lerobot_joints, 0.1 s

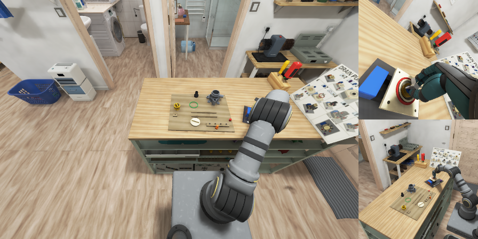R joints 26 45 -19 77 19 20 -10, 534 -379 95, 2 -9 -100, 75 -66 7, 11, tips 12 28 104, 19 51 105, 5 52 105. Torso joints 594. Base. Head 0 53. Camera 13 159 678, 60 0 -80, 0 -100 0
{"j1.pos": 25.7, "j2.pos": 44.9, "j3.pos": -19.0, "j4.pos": 76.9, "j5.pos": 19.2, "j6.pos": 19.6, "j7.pos": -9.9, "grip.pos": 14, "thumb_x.pos": 12.3, "thumb_y.pos": 27.5, "thumb_z.pos": 104.4, "index_x.pos": 19.0, "index_y.pos": 51.3, "index_z.pos": 105.1, "middle_x.pos": 5.4, "middle_y.pos": 51.9, "middle_z.pos": 105.0, "t1.pos": 594.1, "forward.pos": 0.0, "left.pos": 0.0, "turn_left.pos": 0.0, "pan.pos": -0.1, "tilt.pos": 52.9}

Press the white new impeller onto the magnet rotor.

{"j1.pos": 25.6, "j2.pos": 44.8, "j3.pos": -19.1, "j4.pos": 76.7, "j5.pos": 19.1, "j6.pos": 20.4, "j7.pos": -9.8, "grip.pos": 0, "thumb_x.pos": 13.9, "thumb_y.pos": 42.8, "thumb_z.pos": 99.5, "index_x.pos": 18.7, "index_y.pos": 45.0, "index_z.pos": 103.2, "middle_x.pos": 5.0, "middle_y.pos": 44.6, "middle_z.pos": 102.6, "t1.pos": 593.7, "forward.pos": 0.0, "left.pos": 0.0, "turn_left.pos": 0.0, "pan.pos": 0.1, "tilt.pos": 52.9}
